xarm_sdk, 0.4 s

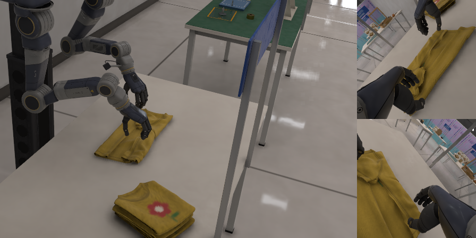R 439 -99 83, -2 -1 -100, 86 51 -2, 44, tips 15 18 124, 21 76 125, 4 76 125, -13 77 121, -27 79 109. L 311 113 71, -7 1 -100, -96 28 7, 42, tips 15 -19 124, 21 -75 125, 4 -76 125, -13 -77 122, -28 -79 109. Base. Camera 1102 -1484 1051, -29 82 -50, 91 39 11
right.set_servo_cartesian([439.0, -99.0, 83.5, -178.7, -0.2, 120.4])
right.set_gripper_position(387)
right.move_thumb(15.1, 17.5, 124.5)
right.move_index(21.2, 76.2, 125.4)
right.move_middle(4.0, 76.3, 125.1)
right.move_ring(-12.7, 76.9, 121.4)
right.move_little(-27.5, 78.7, 109.3)
left.set_servo_cartesian([311.0, 113.4, 71.1, 175.8, -0.8, -106.0])
left.set_gripper_position(369)
left.move_thumb(15.4, -18.9, 123.6)
left.move_index(21.1, -75.5, 125.1)
left.move_middle(4.0, -75.7, 124.9)
left.move_ring(-12.6, -76.9, 121.7)
left.move_little(-27.9, -79.4, 109.0)
base.move(0.0, 0.0, 0.0)

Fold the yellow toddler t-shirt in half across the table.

right.set_servo_cartesian([450.3, -44.3, 89.1, -180.0, 0.0, 135.8])
right.set_gripper_position(391)
right.move_thumb(15.3, 17.3, 124.5)
right.move_index(21.2, 76.7, 125.4)
right.move_ring(-12.7, 77.0, 121.4)
right.move_little(-27.4, 78.9, 109.3)
left.set_servo_cartesian([312.4, 124.6, 73.0, 178.2, -0.6, -119.9])
left.set_gripper_position(390)
left.move_thumb(15.4, -16.9, 123.6)
left.move_index(21.1, -76.2, 125.1)
left.move_middle(4.0, -75.4, 124.9)
left.move_ring(-12.6, -76.7, 121.7)
left.move_little(-27.9, -80.0, 109.0)
base.move(0.2, 0.0, 0.0)
